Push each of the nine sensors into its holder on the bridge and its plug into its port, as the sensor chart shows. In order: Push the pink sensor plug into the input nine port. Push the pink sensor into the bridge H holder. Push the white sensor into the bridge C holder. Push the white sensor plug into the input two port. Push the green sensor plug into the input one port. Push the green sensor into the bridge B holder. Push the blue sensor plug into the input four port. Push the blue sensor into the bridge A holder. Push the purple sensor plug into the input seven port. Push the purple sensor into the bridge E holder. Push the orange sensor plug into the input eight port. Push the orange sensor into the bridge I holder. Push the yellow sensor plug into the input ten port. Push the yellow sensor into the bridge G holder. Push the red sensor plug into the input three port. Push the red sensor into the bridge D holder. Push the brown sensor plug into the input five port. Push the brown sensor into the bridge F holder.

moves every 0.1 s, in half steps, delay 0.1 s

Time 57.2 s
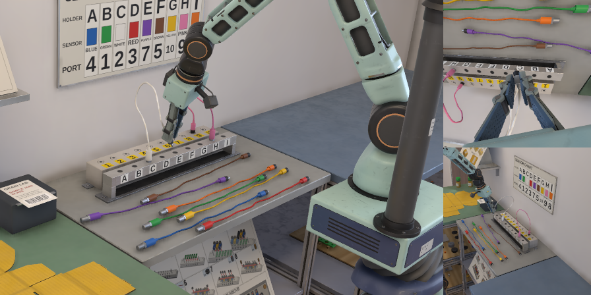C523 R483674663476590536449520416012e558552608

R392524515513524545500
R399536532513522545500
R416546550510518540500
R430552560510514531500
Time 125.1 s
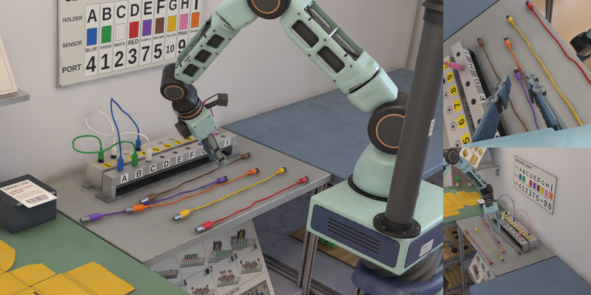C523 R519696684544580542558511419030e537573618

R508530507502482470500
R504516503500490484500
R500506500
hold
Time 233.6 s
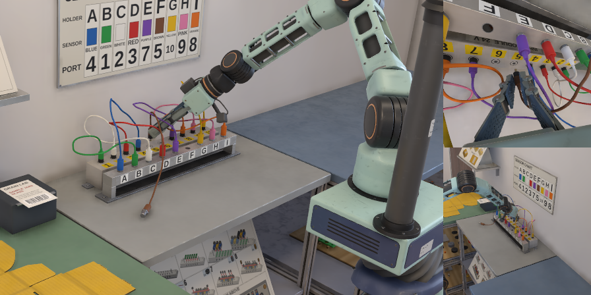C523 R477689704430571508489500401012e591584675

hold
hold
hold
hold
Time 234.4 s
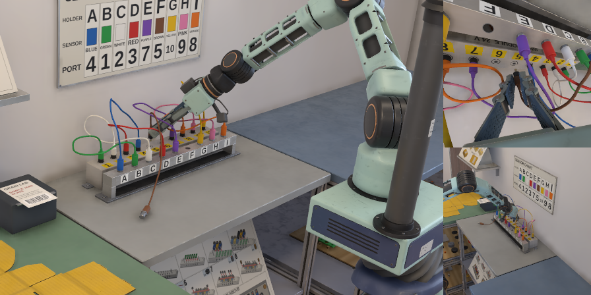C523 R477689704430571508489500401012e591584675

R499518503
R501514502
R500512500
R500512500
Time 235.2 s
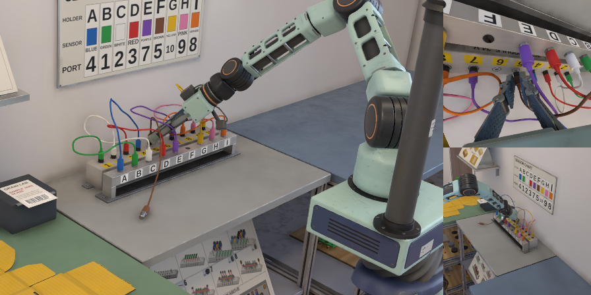C523 R477694705429570508489500401012e591588678

R503528501498500496500
R503530501
R502524499
hold
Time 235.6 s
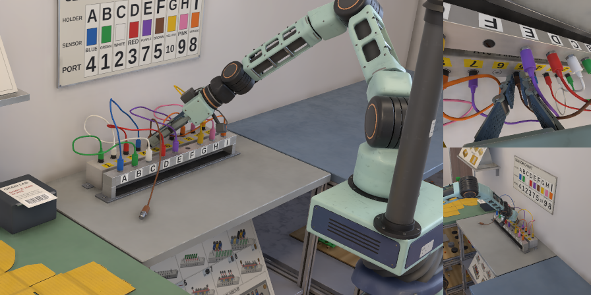C523 R477695705429570508489500401012e591591679

R502514499
R500506500
R500500500
R500496500
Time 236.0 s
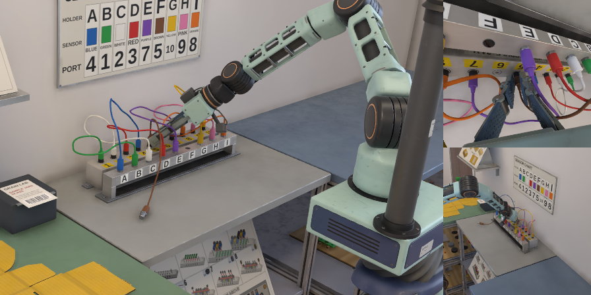C523 R477695705430571508489499401012e590589678

R502494499
hold
hold
hold
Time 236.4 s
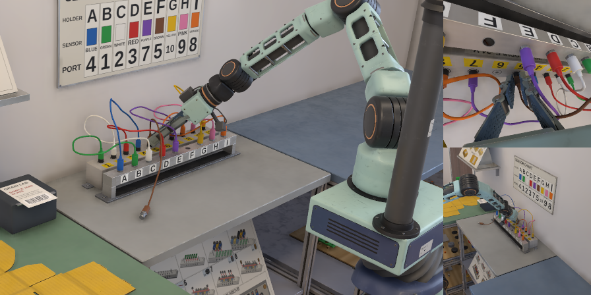C523 R477695705430571508489499401012e590589678

hold
hold
hold
R502498499
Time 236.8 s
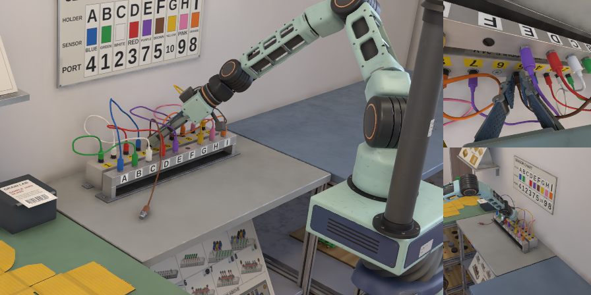C523 R477695705430571508489499401012e590589678

hold
hold
hold
R500500500
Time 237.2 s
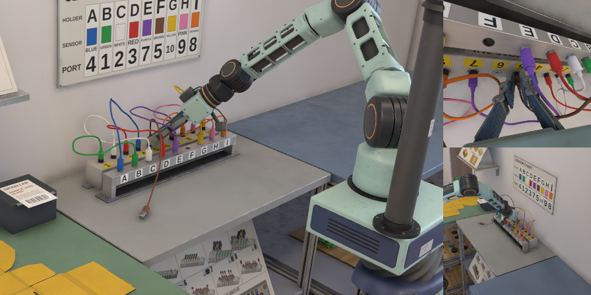C523 R477695705430571508489499401012e590589678

hold
hold
hold
R500500500500500500511
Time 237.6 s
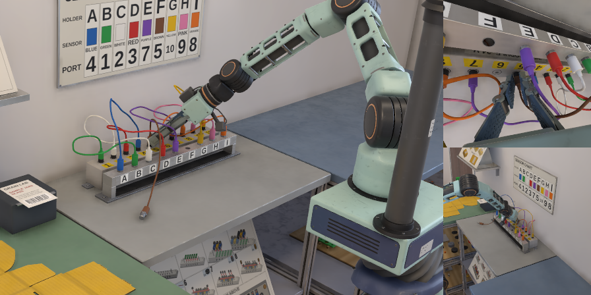C523 R477695705430571508489499401012e590589678

hold
hold
hold
R500498500
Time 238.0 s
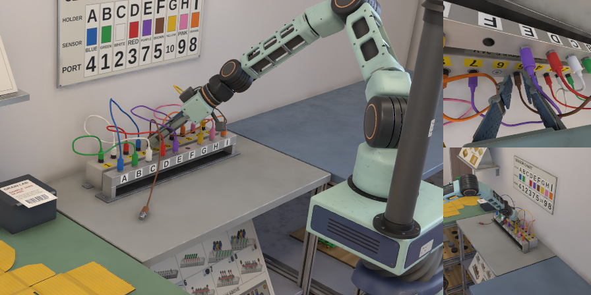C523 R477695705430571508489499401024e590589678

R502486499
R502470499
R512454501
R524444498
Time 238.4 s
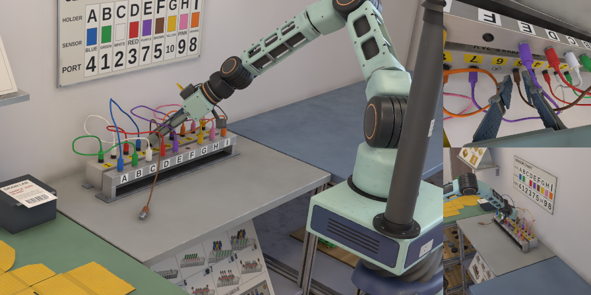C523 R477692705430571508489499401024e590586677

R545434494
R562426494
R571424493
R570428492
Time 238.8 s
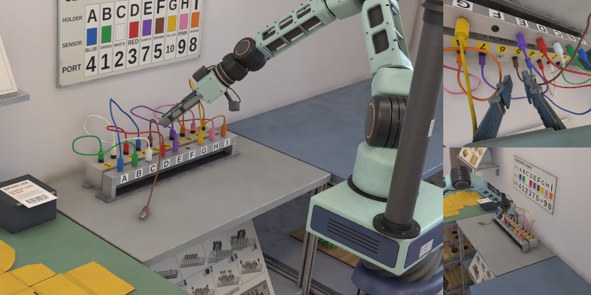C523 R486678704430571508488500401024e600575671

R546454493
R517484498
hold
hold
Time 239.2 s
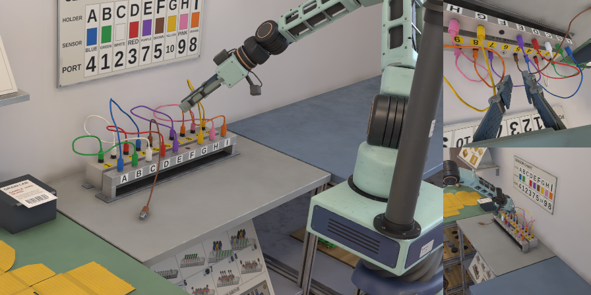C523 R496667703430571508488500401024e610568665

hold
hold
hold
hold
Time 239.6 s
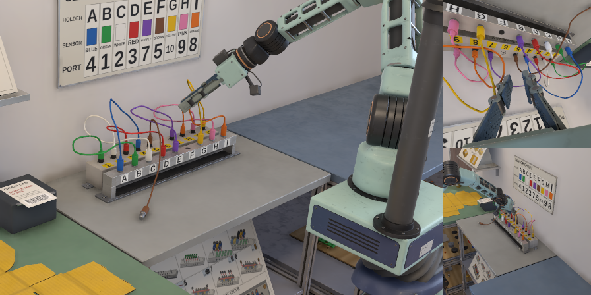C523 R496667703430571508489499401024e610568665

hold
hold
hold
hold
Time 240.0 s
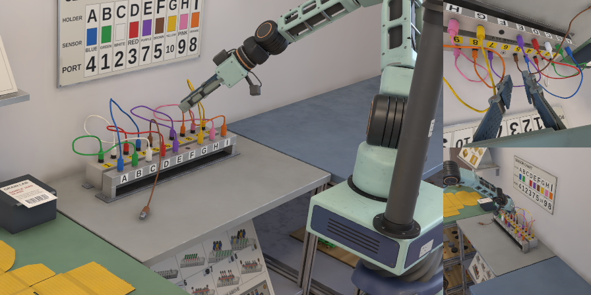C523 R496667703430571508489499401024e610568665

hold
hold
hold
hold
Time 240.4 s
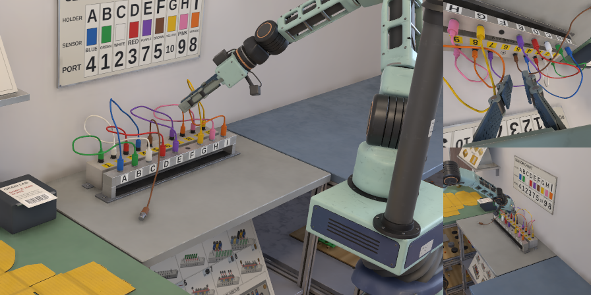C523 R496667703430571508489499401024e610568665

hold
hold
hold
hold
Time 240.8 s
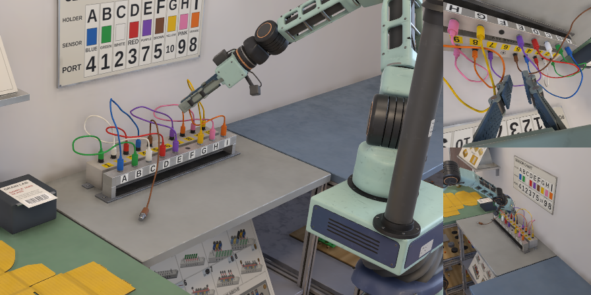C523 R496667703430571508489499401024e610568665

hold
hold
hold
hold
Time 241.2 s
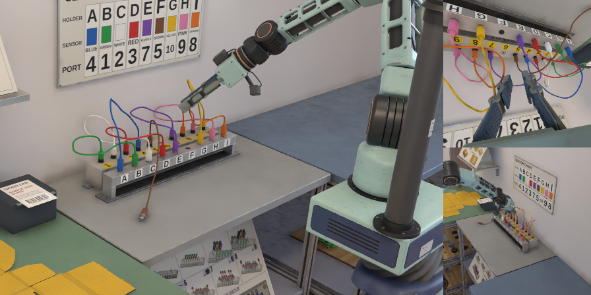C523 R496667703430571508489499401024e610568665

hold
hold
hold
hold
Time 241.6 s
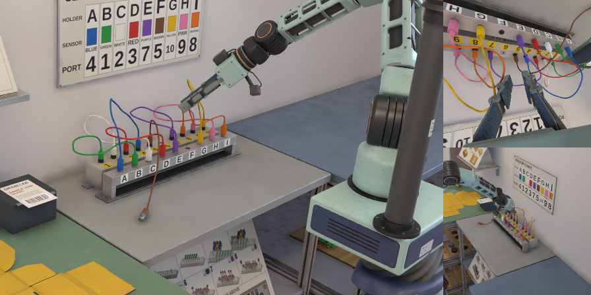C523 R496667703430571508489499401024e610568665

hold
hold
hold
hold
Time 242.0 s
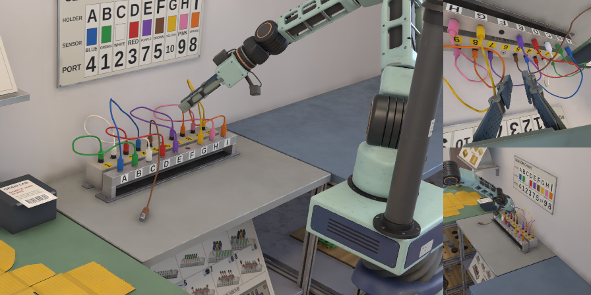C523 R496667703430571508489499401024e610568665

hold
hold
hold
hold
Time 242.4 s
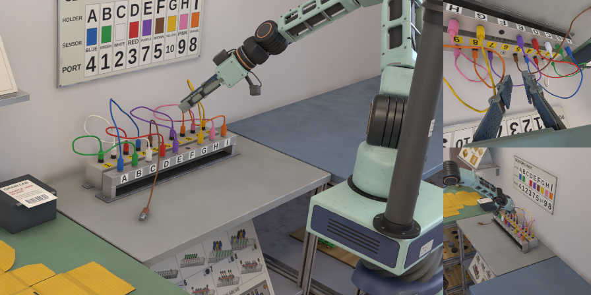C523 R496667703430571508489499401024e610568665

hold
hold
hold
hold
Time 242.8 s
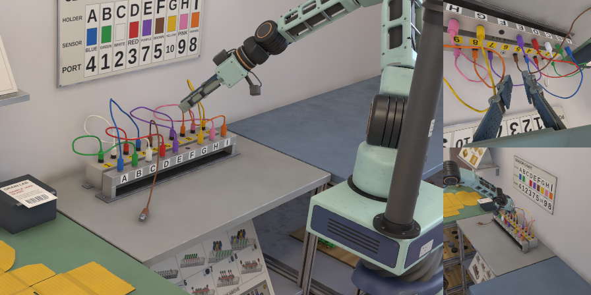C523 R496667703430571508489499401024e610568665

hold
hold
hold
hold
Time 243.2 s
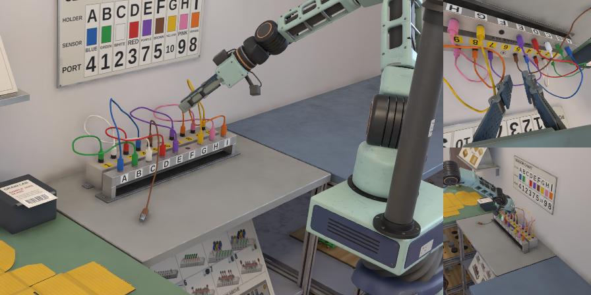C523 R496667703430571508489499401024e610568665

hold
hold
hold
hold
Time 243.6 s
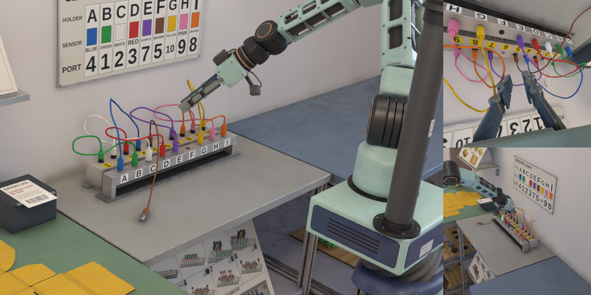C523 R496667703430571508489499401024e610568665

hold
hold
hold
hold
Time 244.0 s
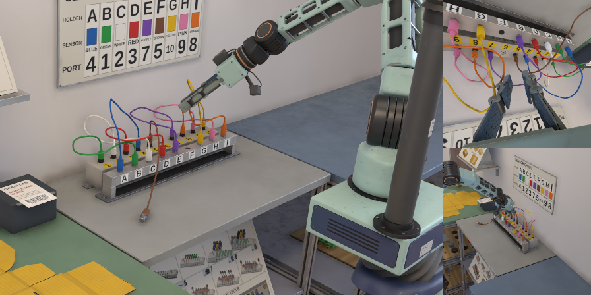C523 R496667703430571508489499401024e610568665

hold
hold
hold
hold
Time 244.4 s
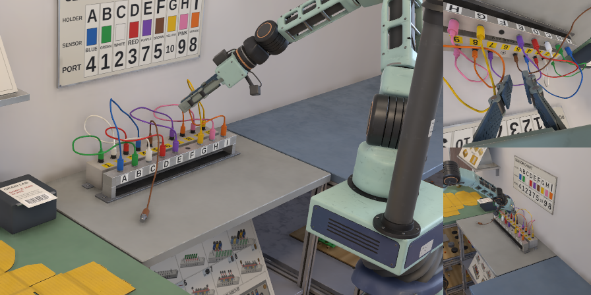C523 R496667703430571508489499401024e610568665

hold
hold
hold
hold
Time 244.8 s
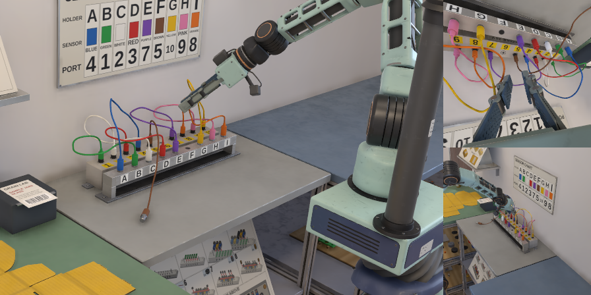C523 R496667703430571508489499401024e610568665

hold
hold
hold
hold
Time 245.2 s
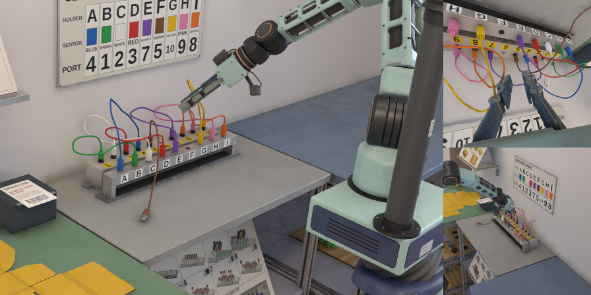C523 R496667703430571508489499401024e610568665

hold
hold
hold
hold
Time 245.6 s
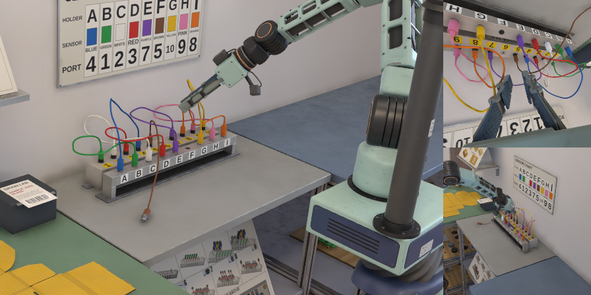C523 R496667703430571508489499401024e610568665

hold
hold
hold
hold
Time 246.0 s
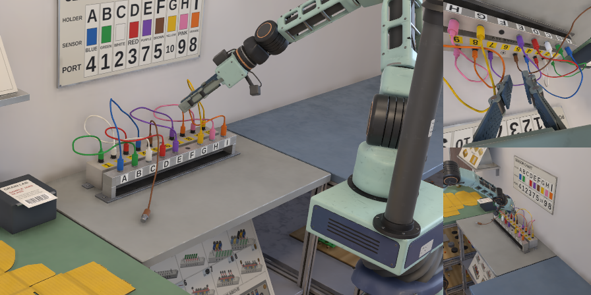C523 R496667703430571508489499401024e610568665

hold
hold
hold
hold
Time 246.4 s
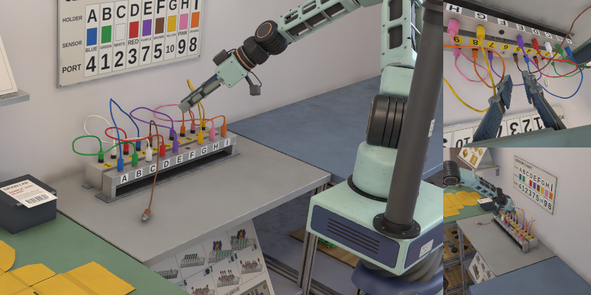C523 R496667703430571508489499401024e610568665

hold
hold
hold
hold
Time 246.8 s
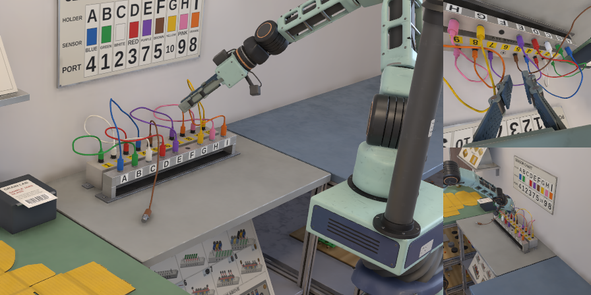C523 R496667703430571508489499401024e610568665

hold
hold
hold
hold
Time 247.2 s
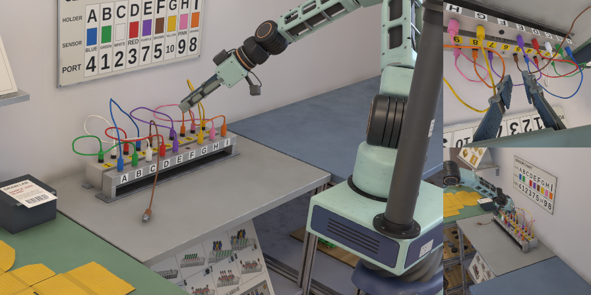C523 R496667703430571508489499401024e610568665

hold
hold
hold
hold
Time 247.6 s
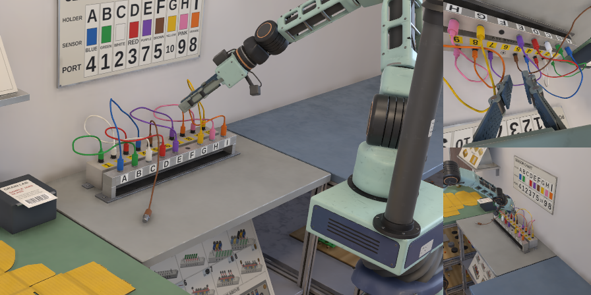C523 R496667703430571508489499401024e610568665

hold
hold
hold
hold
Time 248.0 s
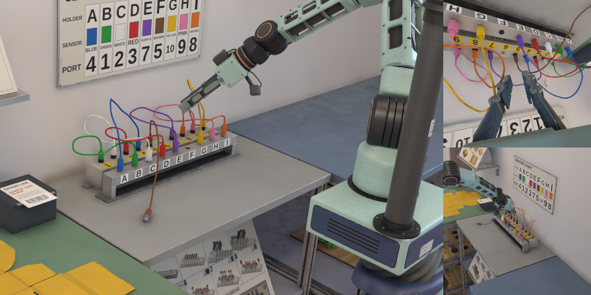C523 R496667703430571508489499401024e610568665

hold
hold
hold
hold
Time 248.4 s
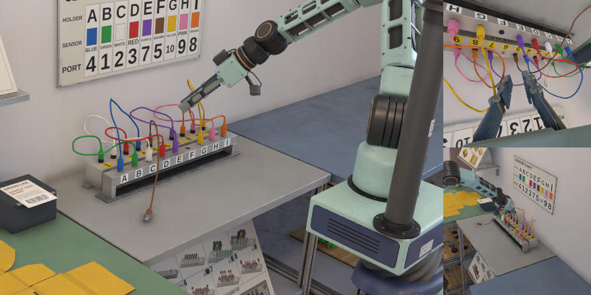C523 R496667703430571508489499401024e610568665

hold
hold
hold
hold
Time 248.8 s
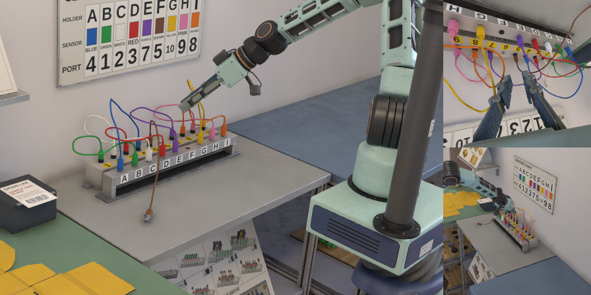C523 R496667703430571508489499401024e610568665

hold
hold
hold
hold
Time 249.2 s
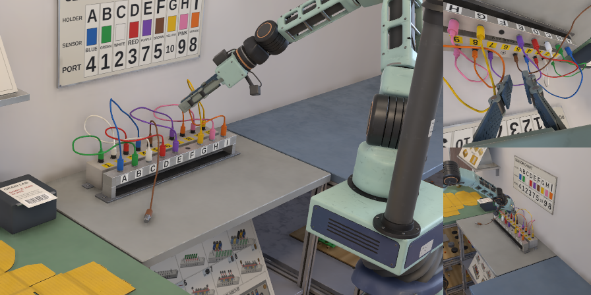C523 R496667703430571508489499401024e610568665

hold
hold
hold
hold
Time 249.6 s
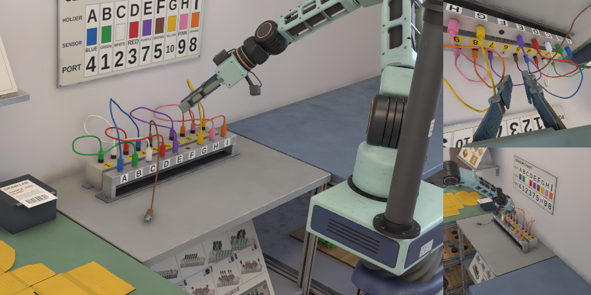C523 R496667703430571508489499401024e610568665

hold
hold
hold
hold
